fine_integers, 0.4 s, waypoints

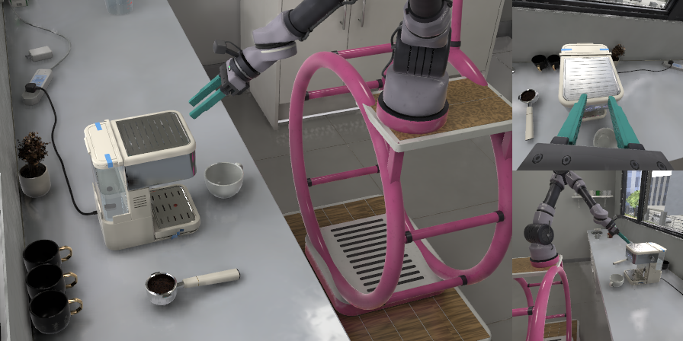R 198 -659 316, -19 -72 -66, -98 21 5, 40. Camera 1573 -960 1191, -76 25 -60, 31 95 1
19828,-65917,31602,15194,-18350,6238,4000

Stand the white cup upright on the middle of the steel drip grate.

19103,-59568,25904,15020,-18102,5918,4000
